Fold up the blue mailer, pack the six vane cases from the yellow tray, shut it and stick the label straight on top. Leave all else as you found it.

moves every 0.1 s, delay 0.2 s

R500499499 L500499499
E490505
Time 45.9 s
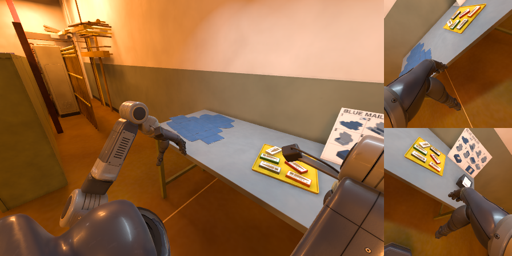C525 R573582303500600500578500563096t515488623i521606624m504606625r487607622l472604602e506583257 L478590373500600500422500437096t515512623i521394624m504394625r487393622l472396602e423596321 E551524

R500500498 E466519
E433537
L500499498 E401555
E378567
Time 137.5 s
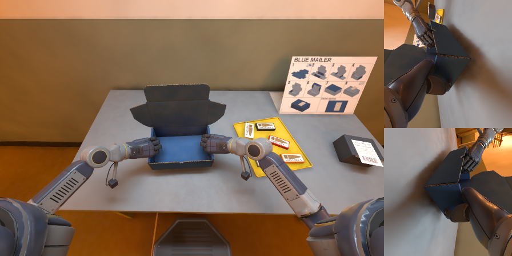C553 R520650337492578562400494494004t517548622i520566624m504567625r487568621l472586609e590622246 L452650332502579562400505496004t517451621i521433624m504432624r487431621l472430609e386605235 E500553

hold
hold
hold
hold
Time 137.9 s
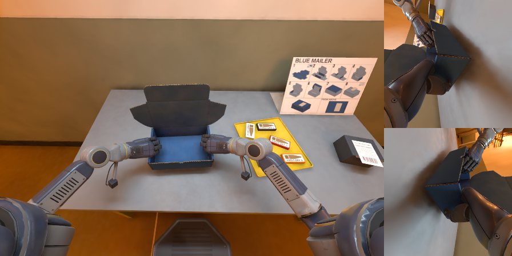C553 R520650337492578562400494494004t517548622i520566624m504567625r487568621l472586609e592622246 L453650332502579562400506496004t517451621i521433624m504432624r487431621l472430609e387605236 E500553

hold
R510501510 L510502511
R520503520 L519504522
R520509521 L520508523
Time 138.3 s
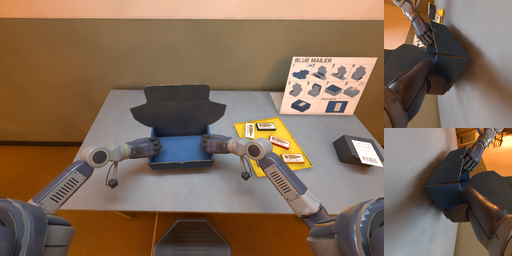C553 R522650339492578562400494494004t517548622i520567624m504568625r487568621l472586609e593622248 L454650334502579562400506496004t517451621i521432624m504432624r487431621l472430609e388606239 E500553

R515512515 L515512516
R507513506 L507514507
R502513500 L502513500
R500508498 L500508498
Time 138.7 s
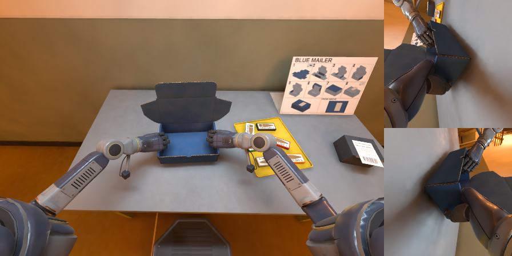C553 R528655345492578562400494494004t517548622i520566624m504567625r487568621l472586609e593620250 L460655341502579561400506496004t517451621i521432624m504432624r487431621l472430609e391610246 E500553

R500503498
hold
hold
R500499499500500500500 L500499499500500500500
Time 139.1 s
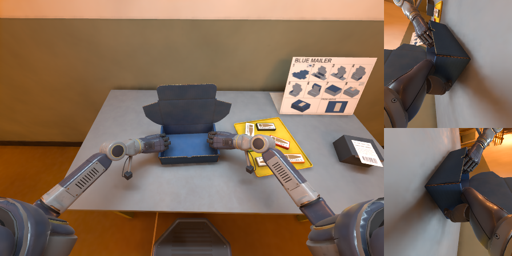C553 R528657346492579561400494495004t517548622i520567624m504568625r487568621l472586609e593621250 L460657341502579561400506496004t517451621i521433624m504432624r487431621l472430609e392611247 E500553

R500499499t504527484i500486496m500493498r501495499l500499500 L500499499
hold
hold
hold
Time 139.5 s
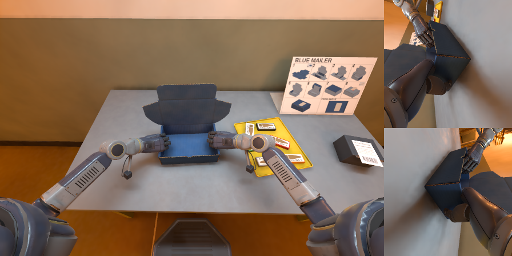C553 R528657345492579561400494494004t517548622i521567625m504568625r488569621l472585609e593621250 L460657341502580560400506496004t517451621i521432624m504432624r487431621l472430609e392610247 E500553

R500499499500500500500 L500499499500500500500
hold
hold
hold
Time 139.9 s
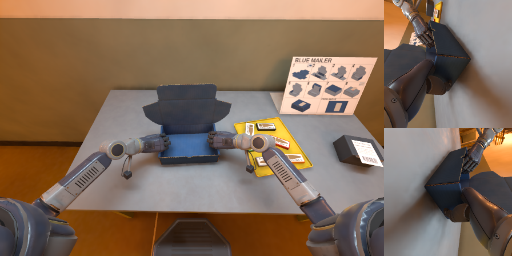C553 R528657345492579560400495494004t517548622i521567625m504568625r488568621l472585609e593620251 L460657341502580560400505496004t517451621i521432624m504432624r487431621l472430609e391610248 E500553

R500501499t502520489i500489497m500494498r500496499l500499500 L500501499502499499500t502481490i500510498m500505499r501503500
R500502499502501501500t501507497i500496499m500498499r500499500 L500502500t500493497i500503499m500502499r500501500l500501500
R500501499t500499500i500501500m500501500r500501500l500501500 L500501500t500501500i500499500m500499500r500499500l500499500
Rt500498500i500502500m500502500r500502500l500503500 L500501499501500500500t500502500i500498500m500498500r500498500l500498500
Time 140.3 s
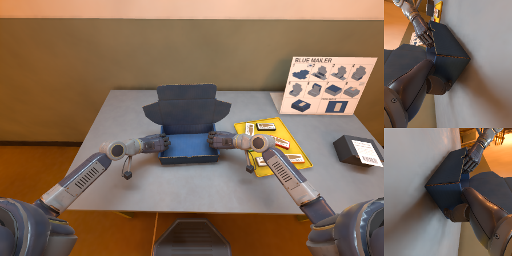C553 R528657346492579561400494495005t517548622i521567625m504568625r488569622l472584609e593621250 L460657341502579561400506496005t517451621i521432625m504431625r488430621l472430609e392611247 E500553

R500500499500499500500t500497500i500503500m500503500r500503500 L500500499t500503500i500497500m500497500r500497500l500496500
R500499499t500497500i500504500m500504500r500504500l500504500 L500499499t500504500i500496500m500496500r500496500l500495500
R500494499t499476501i500512500m500511500r500511500l500508498 L500494499t499525502i500487500m500488500r500488500l500489500
R500486499t498468502i500520500m500517500r500518500l500512495 L500486499t498529503i500486501m500487501r500487500l500489500
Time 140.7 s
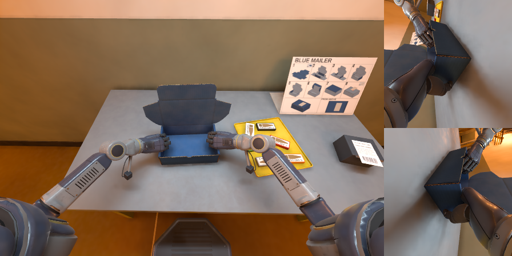C553 R528657345492579561400494494011t517544622i521570625m504572625r488572622l472588609e593621250 L460657341502579561400506496012t517455621i521429625m504428625r488427621l472426609e392611247 E500553

R500471499t498464502i500524501m500520501r500518501l500511495 L500471499t498525502i500491500m500492500r500492500l500494500
R502458499t499476500i500516500m500516500r500515500 L499459499500500500500t499513501i500499500m500499500r500499500
R508455498498501500500t500487500i500505500m500507500r500506499l500507497 L495453498497500500500t500506500i500504500m500503500r500503500
R516459496495502500500i500497499m500499499r500500499l499506497 L489454497493501499500
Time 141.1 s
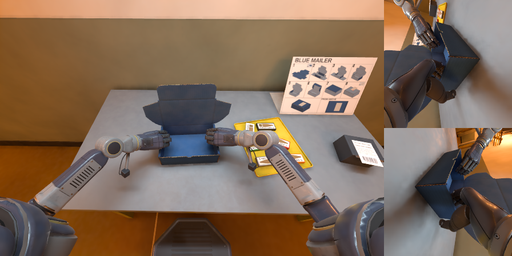C553 R529645345492578561400494494072t515507625i521596626m504593626r488593623l473599605e596618253 L460645341502579561400506496052t515484624i521417625m504417625r487416622l472416609e389608248 E500553

R530471495490504500500t500498500i500495500m500496500r500497500l499503498 L478460494485502498500
R542483495485506500500i500497500r500498500l500499500e522478505 L466465490478503497500
R546492503480509500500m500499500l500497502e521474514 L461467489475504496500
R544496513477510500500e516471527 L459469489474504496500
